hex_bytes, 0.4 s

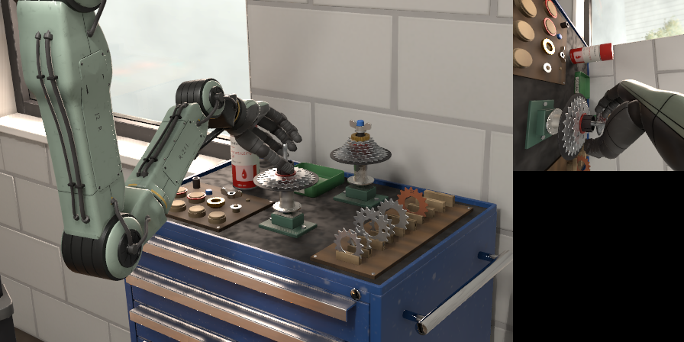R 33 515 1552, 71 70 8, -1 -11 99, 60, tips 20 17 149, 27 95 150, 5 96 150, -16 96 145. Base. Camera 656, -2 33 94, 100 5 0

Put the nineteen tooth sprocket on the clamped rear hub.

6E182D6CD8008008007A4800800800800800800800800800800800800800800800
